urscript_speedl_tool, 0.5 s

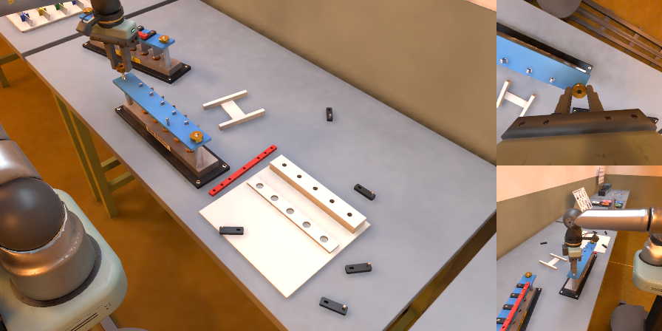R -329 626 967, 0 100 0, -94 0 34, 28. Camera 782, 0 72 70, 100 1 0

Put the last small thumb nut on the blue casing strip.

speedl(in_tool([0.000, 0.002, 0.010, 0.00, 0.00, 0.00]), a=5)
rq_move(213)
